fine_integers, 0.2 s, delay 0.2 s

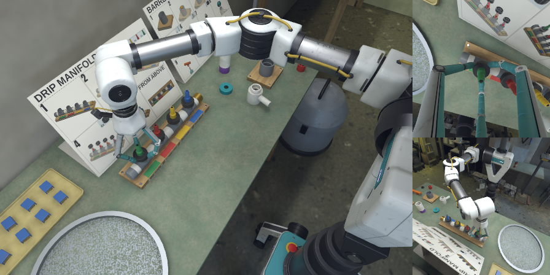R 626 106 77, 0 0 -100, -13 -99 0, 37, tips 0 -24 199, 22 12 199, -22 13 199. Base. Camera 223 403 827, 29 -49 -82, -85 -52 1
62576,10599,7740,31331,-2069,10,3696,0,-2438,19939,2176,1189,19920,-2168,1334,19916,0,0,0

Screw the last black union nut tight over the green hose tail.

62520,10613,7701,25422,-18452,-4,2213,0,-929,19532,354,391,19308,-568,129,19413,9,10,0
